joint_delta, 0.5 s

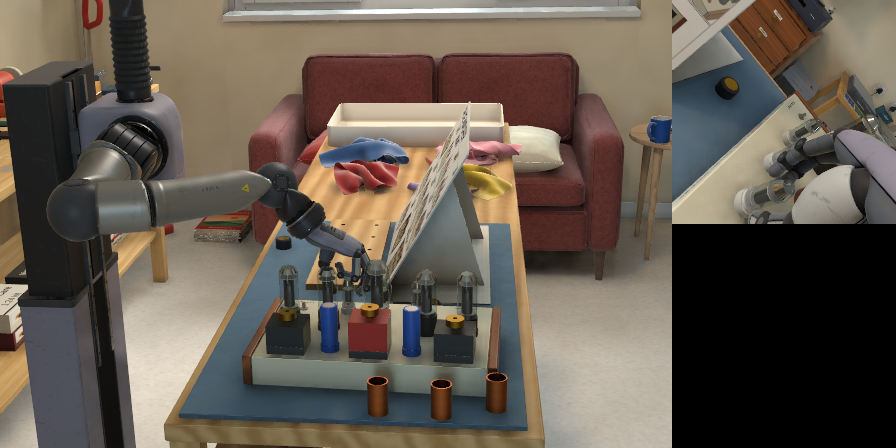R joints 145 90 35 120 -111 -57 37, 469 -301 95, 4 2 -100, 100 0 4, 30, tips 12 18 104, 20 60 106, 5 61 105, -8 34 54. Torso joints 730. Base. Camera 669 -1846 718, -13 94 -31, 99 13 -3

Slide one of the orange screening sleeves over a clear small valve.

R534492533492551449476501t500500500i500501500m500500500r500500501 B500500500
